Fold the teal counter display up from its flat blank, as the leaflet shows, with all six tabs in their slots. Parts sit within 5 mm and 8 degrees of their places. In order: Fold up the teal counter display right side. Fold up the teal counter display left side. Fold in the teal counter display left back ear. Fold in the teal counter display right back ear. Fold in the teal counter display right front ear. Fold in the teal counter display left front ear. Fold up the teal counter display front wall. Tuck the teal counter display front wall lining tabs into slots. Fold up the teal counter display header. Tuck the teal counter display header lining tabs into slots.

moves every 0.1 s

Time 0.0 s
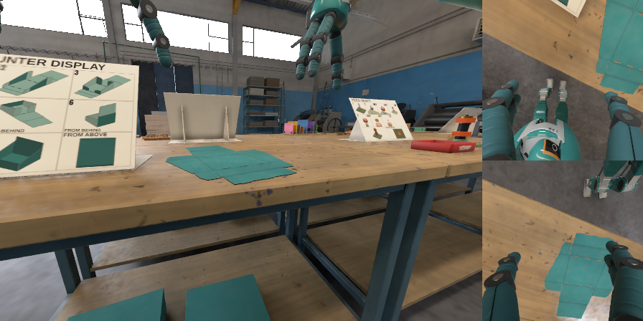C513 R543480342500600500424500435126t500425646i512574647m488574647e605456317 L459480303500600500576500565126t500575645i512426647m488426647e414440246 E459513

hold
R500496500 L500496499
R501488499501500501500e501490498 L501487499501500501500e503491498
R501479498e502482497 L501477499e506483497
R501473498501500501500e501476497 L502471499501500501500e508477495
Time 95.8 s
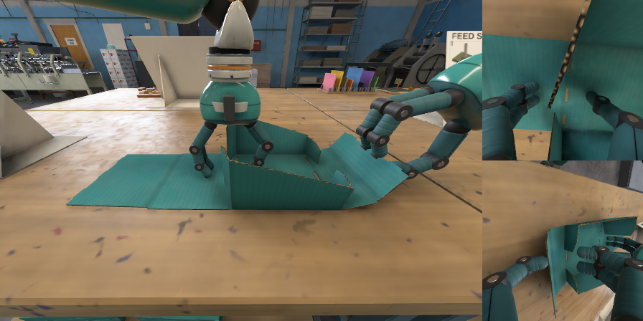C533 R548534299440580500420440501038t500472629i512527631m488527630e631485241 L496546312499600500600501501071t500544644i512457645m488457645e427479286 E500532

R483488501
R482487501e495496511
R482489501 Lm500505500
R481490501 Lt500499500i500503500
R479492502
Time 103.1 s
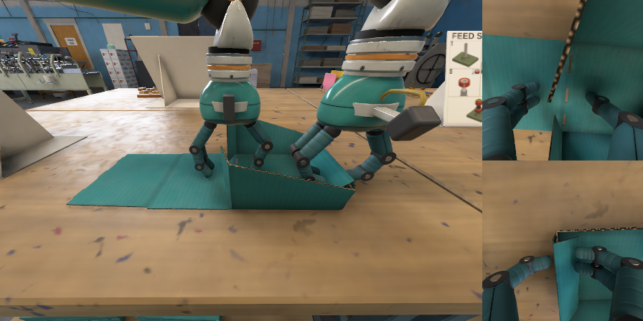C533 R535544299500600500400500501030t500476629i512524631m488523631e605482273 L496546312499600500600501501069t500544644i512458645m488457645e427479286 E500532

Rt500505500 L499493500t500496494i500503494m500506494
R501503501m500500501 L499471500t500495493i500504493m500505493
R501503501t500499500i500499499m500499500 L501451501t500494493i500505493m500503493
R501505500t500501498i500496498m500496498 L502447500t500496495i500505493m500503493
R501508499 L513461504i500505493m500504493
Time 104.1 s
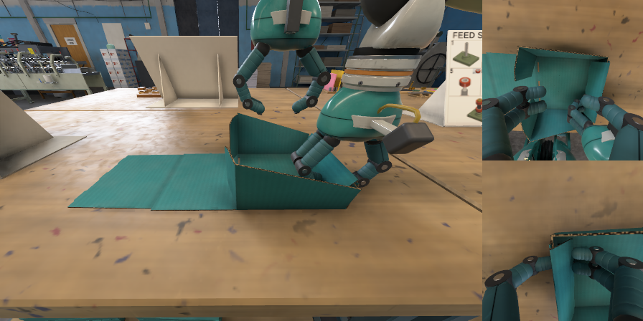C533 R536547299500600500400500501022t500481628i512520629m488520629e605484272 L517523319503600499600497500046t500534631i512471631m488471631e448467287 E500532

Rt500501500m500498500 L543524509501501481500t500496499i500505500m500505500
Ri500498500 L538530506500501484500t500496500i500505500m500505500
R500502500t500502500 L525523504500500490500t500496500i500505500m500505500
Ri500498500m500498500 L511511502501500495500t500494500i500505500m500505500
Rt500503499i500497500m500497500 Li500505500m500505500
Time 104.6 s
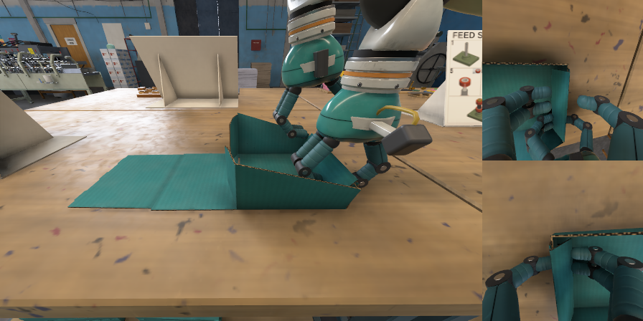C533 R536548299500600500400500501020t500482628i512519629m488519629e605484272 L534533322526597499597474499032t500528630i512478630m488478630e454477286 E500532

Rt500503499 Lt500496500i500505500m500505500
Rt500504499i500496499m500496499 Lt500496500i500505500m500505500
Rt500505499i500496499m500496499 Lt500496500i500505500m500505500
Rt500505498i500495498m500495498 Lt500496500i500505500m500505500
Rt500505498i500495498 Lt500495500i500505500m500505500
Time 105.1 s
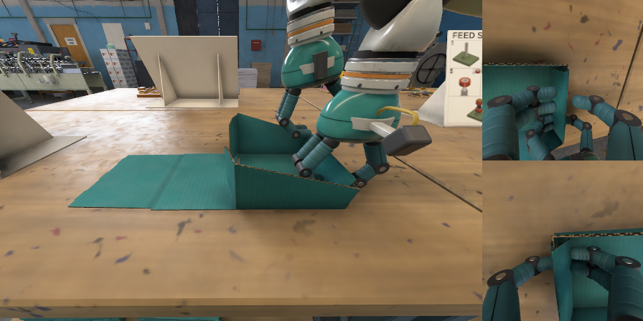C533 R536548299500600500400500501017t500483628i512517630m488517630e605484272 L534534322526597500597474499020t500522630i512485631m488485630e454477286 E500532

Rt500506498i500495498m500495498 Lt500495500i500505500m500505500
Ri500494498m500495498 Lt500495500i500505500m500505500
Rt500506498m500494498 L500501499t500495499i500505500m500505500
Rt500506497i500493497m500494498 Lt500495499i500505500m500505500
Rt500507497i500493497m500493498 Lt500495500i500505500m500505500
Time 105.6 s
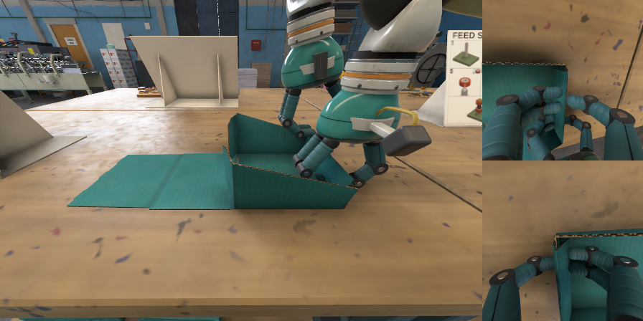C533 R536548299500600500400500501012t500486628i512515629m488515629e605484272 L534534322526597500597474499006t500515630i512492631m488492631e453478286 E500532

Rt500507497i500493497m500493497 Lt500496500
Rt500508497i500492497m500493497 Lt500495500
Rt500508497m500492497 Lt500495500
Rt500508497i500491496m500492496 Lt500495500
Rt500508497m500491496 Lt500497498i500503498m500503498
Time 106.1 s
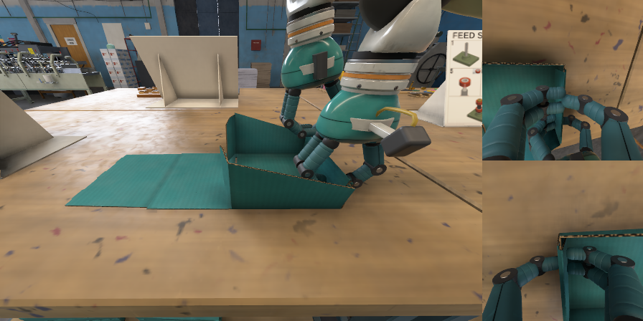C533 R536548299500600500400500501005t500490627i512512629m488512629e605484272 L534534322526597500597474499000t500507630i512496631m488496631e454478286 E500532

Rt500508496i500490495m500490495 Lt500493494i500507496m500507496
Rt500508497i500490495 Lt500489491i500511493m500511493
Rm500490495 Lt500488491i500510493m500510493
Rt500509496i500489494m500489494 Lt500491494i500507495m500507495
Rt500510495i500488493 Lt500493496i500505497m500505497
Rm500488493
Li500506497m500506497
Lt500494496i500505497m500505497
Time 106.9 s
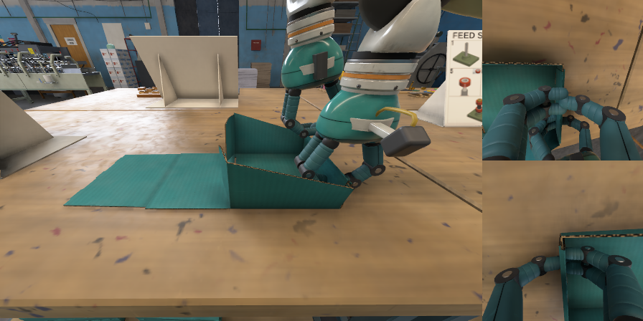C533 R536548299500600500400500501001t500492627i512510630m488510630e605484272 L534534322526597500597474499000t500504627i512499629m488499629e454478286 E500532

hold
Lt500495496i500504497
Li500505497
Lt500494496
Lt500493495i500506496
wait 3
Rt500510496i500487492m500488492
hold
hold
L498506502
L496512502500499500500
L496514501
R500501500 L498512501
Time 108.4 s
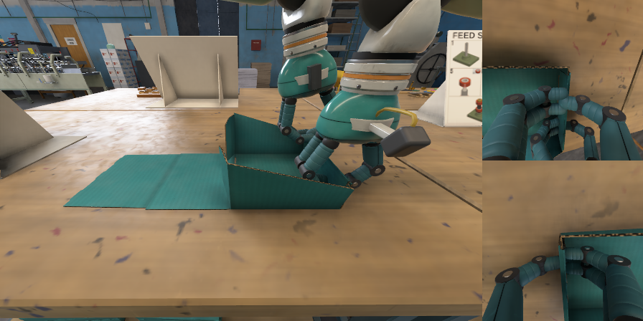C533 R536548299500600500400500501001t500492628i512509630m488510630e605484272 L533538322526597500597474500000t500504627i512499629m488499629e453480286 E500532

L498511500
R500502500 L497511500
R500503500 L496513500t500492495i500507495m500507495
L496516500t500491495i500508495m500508495
R500504500 L497517499
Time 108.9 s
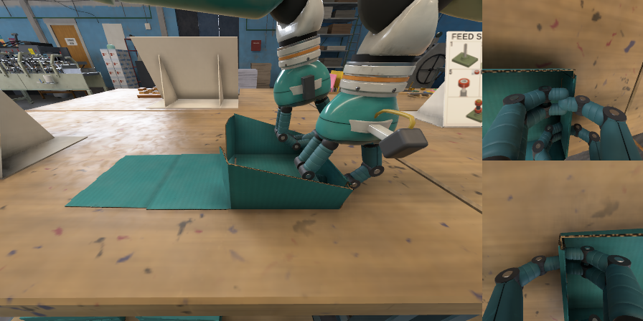C533 R536548299500600500400500501001t500491628i512509630m488510630e605484272 L532540323528596500596472500000t500503625i512500628m488500628e451482286 E500532

L497518499
R500504500
hold
hold
hold
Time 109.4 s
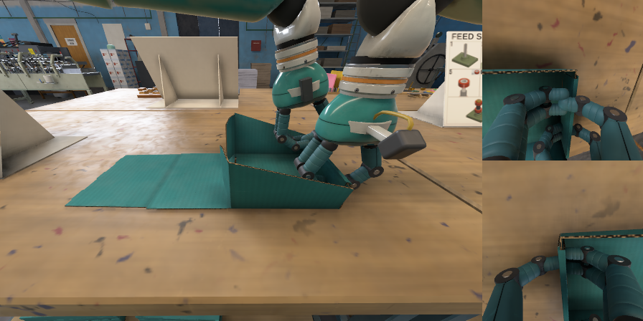C532 R536549300500600500400500501001t500491627i512509630m488510630e605485272 L532541323529596500596471500000t500503624i512500627m488500627e451482287 E500532

hold
Rt500505498i500493496m500493496
Rt500500499i500499500m500499500
Rt500498500i500501500m500501500
R500501500
Ri500501500m500501500
hold
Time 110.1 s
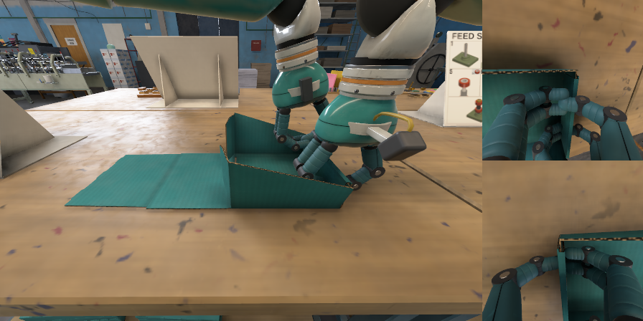C532 R536549299500600500400500501005t500489627i512511630m488511630e605485272 L532541323529596500596471500000t500503624i512500627m488500627e451482287 E500532

R501499501
Rt500501500
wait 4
R501500502
Ri500499499m500499499
hold
hold
Rt500491501i500508499m500508499 L498502500t500494498i500504498m500504498
R501498501t500479500i500518499m500518499 L497488500t500507504i500491502m500491502
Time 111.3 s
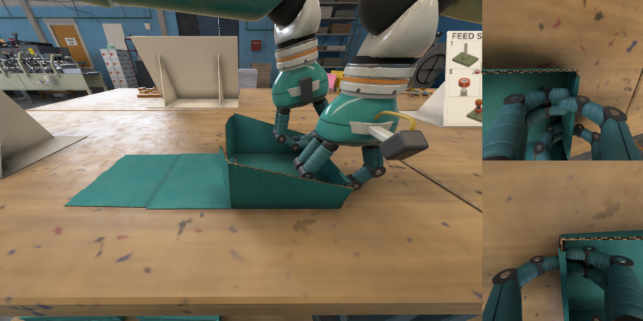C533 R536549299500600500400500501005t500489628i512512630m488512630e605485272 L532541323528596500596472500000t500503625i512500627m488500627e451482287 E500532

R500490501t500475505i500527506m500527506 L496469500t500519503i500476503m500476503
R500481500t500479513i500524516m500524516 L489457500t500525504i500472502m500472502
R500476499t500476516i500523515m500523515 L472465500t500521502
R499473499 L457476501t500512501
R499470500t500489505i500510503m500510503 L451484503499498502500
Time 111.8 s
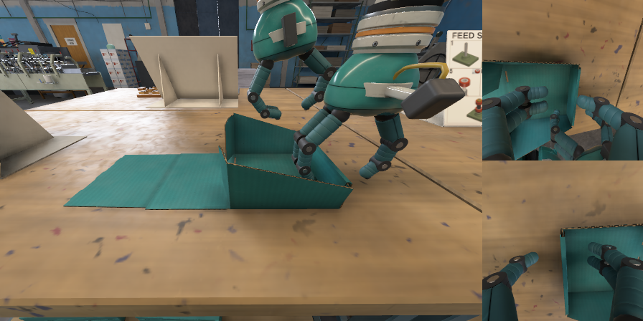C533 R536538299500600501400500501080t500451644i512548646m488548645e606479272 L520523323526597501597474500040t500529630i512472630m488472630e439472288 E500532

R497466501 L449486503499495503500
R482467504e483481512 L449492501498490506500
R464471508t500498499 L449498499497486509500
R451479509 L447502500497484510500
R445487509t500499500 L446503501498486510500
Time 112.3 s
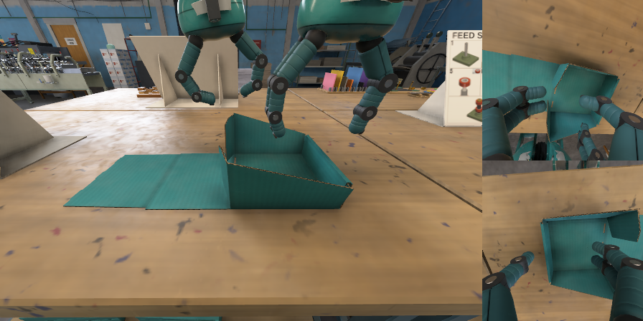C533 R525522302500600500400500501089t500447645i512552646m488553646e593470280 L494519323516599502597484517044t500531630i512470630m488470630e419467285 E500532

R443495508 L447508500499492506500
R444500508 L450512499499497502500
R443503508 L449515500
R443503508 L448516501
R446506508e447498502 L448516501
